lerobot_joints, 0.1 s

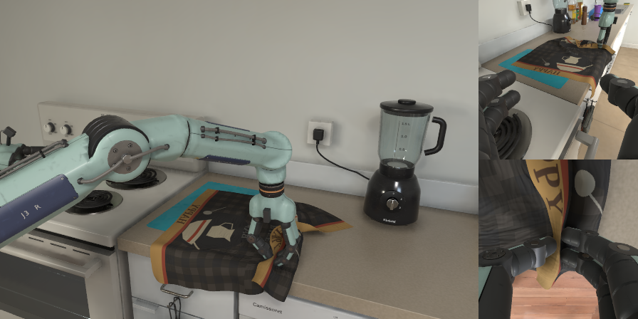R joints 22 51 -19 47 -27 81 35, 671 -634 30, 6 -6 -100, 0 -100 6, 3, tips 0 -13 174, 15 12 176, -15 13 176. L joints 49 58 77 127 44 -16 -20, 599 -31 201, 51 -82 -27, -85 -52 0, 110, tips 0 67 177, 15 -65 178, -15 -65 178. Torso joints 487. Camera -138 -862 569, 88 35 -32, 38 -93 1
{"right_j1.pos": 22.1, "right_j2.pos": 50.9, "right_j3.pos": -18.5, "right_j4.pos": 46.9, "right_j5.pos": -26.9, "right_j6.pos": 80.9, "right_j7.pos": 35.0, "right_grip.pos": 2, "right_thumb_x.pos": 0.0, "right_thumb_y.pos": -12.9, "right_thumb_z.pos": 174.0, "right_index_x.pos": 15.2, "right_index_y.pos": 12.4, "right_index_z.pos": 175.7, "right_middle_x.pos": -15.2, "right_middle_y.pos": 13.1, "right_middle_z.pos": 176.4, "left_j1.pos": 48.8, "left_j2.pos": 57.6, "left_j3.pos": 76.5, "left_j4.pos": 126.8, "left_j5.pos": 44.0, "left_j6.pos": -15.8, "left_j7.pos": -19.7, "left_grip.pos": 72, "left_thumb_x.pos": 0.0, "left_thumb_y.pos": 67.1, "left_thumb_z.pos": 176.6, "left_index_x.pos": 15.2, "left_index_y.pos": -65.3, "left_index_z.pos": 177.9, "left_middle_x.pos": -15.2, "left_middle_y.pos": -65.3, "left_middle_z.pos": 178.2, "t1.pos": 486.5}

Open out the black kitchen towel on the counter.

{"right_j1.pos": 22.7, "right_j2.pos": 52.4, "right_j3.pos": -19.0, "right_j4.pos": 40.2, "right_j5.pos": -28.3, "right_j6.pos": 87.3, "right_j7.pos": 31.6, "right_grip.pos": 0, "right_thumb_x.pos": 0.0, "right_thumb_y.pos": -6.9, "right_thumb_z.pos": 172.0, "right_index_x.pos": 15.2, "right_index_y.pos": 8.1, "right_index_z.pos": 174.6, "right_middle_x.pos": -15.2, "right_middle_y.pos": 8.8, "right_middle_z.pos": 175.1, "left_j1.pos": 48.8, "left_j2.pos": 57.6, "left_j3.pos": 76.5, "left_j4.pos": 126.8, "left_j5.pos": 44.0, "left_j6.pos": -15.8, "left_j7.pos": -19.7, "left_grip.pos": 72, "left_thumb_x.pos": 0.0, "left_thumb_y.pos": 67.4, "left_thumb_z.pos": 176.5, "left_index_x.pos": 15.2, "left_index_y.pos": -65.7, "left_index_z.pos": 177.9, "left_middle_x.pos": -15.2, "left_middle_y.pos": -65.7, "left_middle_z.pos": 178.2, "t1.pos": 486.7}
